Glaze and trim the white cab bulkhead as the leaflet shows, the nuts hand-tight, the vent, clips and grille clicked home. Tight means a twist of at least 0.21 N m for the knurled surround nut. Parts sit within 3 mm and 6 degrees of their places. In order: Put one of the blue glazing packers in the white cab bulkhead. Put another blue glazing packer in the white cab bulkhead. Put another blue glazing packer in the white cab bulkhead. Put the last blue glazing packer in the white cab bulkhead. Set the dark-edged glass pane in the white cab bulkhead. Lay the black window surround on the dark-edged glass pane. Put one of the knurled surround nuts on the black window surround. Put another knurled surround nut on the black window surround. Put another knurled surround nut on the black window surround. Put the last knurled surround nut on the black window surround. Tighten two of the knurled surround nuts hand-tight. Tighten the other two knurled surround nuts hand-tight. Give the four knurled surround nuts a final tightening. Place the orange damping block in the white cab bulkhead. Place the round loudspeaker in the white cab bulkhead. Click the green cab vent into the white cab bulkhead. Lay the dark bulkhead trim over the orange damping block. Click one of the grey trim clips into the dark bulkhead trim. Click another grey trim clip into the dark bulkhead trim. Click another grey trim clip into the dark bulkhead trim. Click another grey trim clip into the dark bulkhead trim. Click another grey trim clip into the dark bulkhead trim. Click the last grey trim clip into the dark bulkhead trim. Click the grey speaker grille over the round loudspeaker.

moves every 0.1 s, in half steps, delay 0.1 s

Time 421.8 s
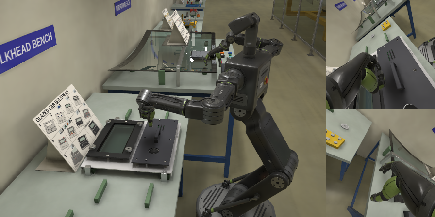C526 R583661763500600500407500537081t515499625i524594626m507595625r490540566l479540559e679627744 L478676570500600504504504400006t518468606i518440608m507455563r490457555l478458550e543630514

L468500396497476500500e513506498
L464498395500476500500
L466498405500474500500
L470502416497472500500
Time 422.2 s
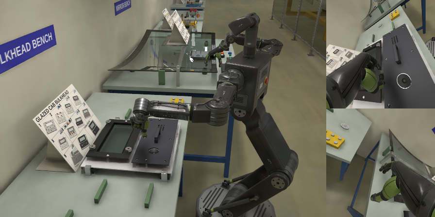C526 R583661763500600500407500537081t515499625i524594626m507595625r490540566l479540559e679627744 L471676546500600504523504403006t518468606i518440608m507455563r490457555l478458550e546630513

L473526427497480500500
L477550438499490502500
L484556460
L492548485
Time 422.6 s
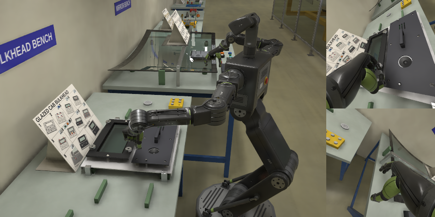C526 R583661763500600500407499537081t515499625i524594626m507595625r490540566l479540559e679627744 L465682529499600504537504407006t518468606i518440608m507455563r490457555l478458550e544630514

L498528499
hold
hold
L502498501
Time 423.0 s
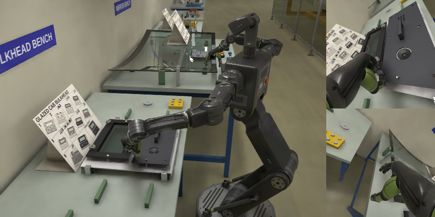C526 R582661763500600500407500537081t515499625i524594626m507595625r490540566l479540559e679627744 L464689527499600503537504407006t518468606i518440608m507455563r490457555l478458550e542631514

hold
hold
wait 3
L500498506
hold
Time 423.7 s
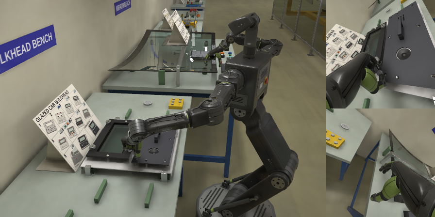C526 R582661763500600500407500537081t515499625i524594626m507595625r490540566l479540559e679627744 L464689527499600503537504407006t518468606i518440608m507455563r490457555l478458550e542631514

hold
L500498503
L503498503
L507498501
